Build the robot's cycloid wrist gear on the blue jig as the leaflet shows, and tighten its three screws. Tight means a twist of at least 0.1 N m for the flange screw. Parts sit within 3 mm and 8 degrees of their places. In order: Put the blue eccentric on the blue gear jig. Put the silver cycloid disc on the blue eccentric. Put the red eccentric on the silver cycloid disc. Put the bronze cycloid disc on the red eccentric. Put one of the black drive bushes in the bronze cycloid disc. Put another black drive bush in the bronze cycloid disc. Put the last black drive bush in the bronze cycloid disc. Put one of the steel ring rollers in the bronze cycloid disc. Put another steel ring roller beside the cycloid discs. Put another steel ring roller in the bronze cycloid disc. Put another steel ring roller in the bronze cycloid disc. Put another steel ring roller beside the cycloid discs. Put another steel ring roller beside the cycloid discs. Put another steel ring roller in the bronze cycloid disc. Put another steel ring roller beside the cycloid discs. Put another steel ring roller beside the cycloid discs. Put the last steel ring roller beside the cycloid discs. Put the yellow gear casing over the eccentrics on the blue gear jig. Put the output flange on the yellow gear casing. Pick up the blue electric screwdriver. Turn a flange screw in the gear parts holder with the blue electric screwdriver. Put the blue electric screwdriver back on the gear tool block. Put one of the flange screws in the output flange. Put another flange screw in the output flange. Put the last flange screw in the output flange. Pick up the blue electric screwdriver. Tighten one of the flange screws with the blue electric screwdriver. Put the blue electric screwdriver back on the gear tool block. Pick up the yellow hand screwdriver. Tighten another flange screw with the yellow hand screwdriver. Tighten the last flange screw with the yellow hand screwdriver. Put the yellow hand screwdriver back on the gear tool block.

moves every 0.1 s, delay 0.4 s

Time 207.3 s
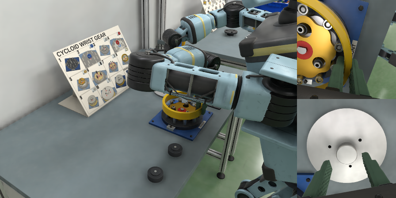C533 R523659537500600500532500595054e594583558 L549655466500600500584500447010e496582413

hold
L500501500
L501501500
L501502500
L500501500
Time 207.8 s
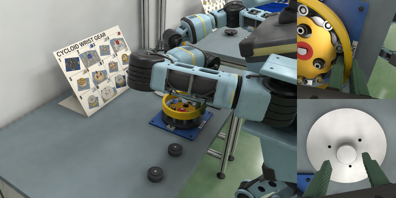C533 R523659537500600500532500595054e594583558 L549656467500600500584500446010e496582413

L500501500
L500501500e501498502
L499502501
L499502501
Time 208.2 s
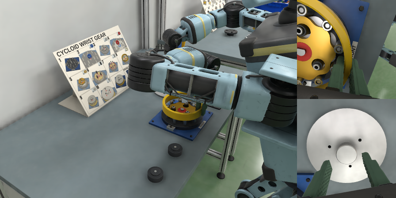C533 R523659537500600500532500595054e594583558 L549657467500600500585500447010e496583414

L500502500
L500503500
L500503500
L500502500
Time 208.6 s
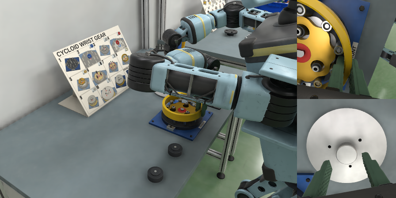C533 R523659537500600500532500595054e594584558 L549658467500600500585500447010e496583414

L500502500
L500502501
L500502501
L499502500
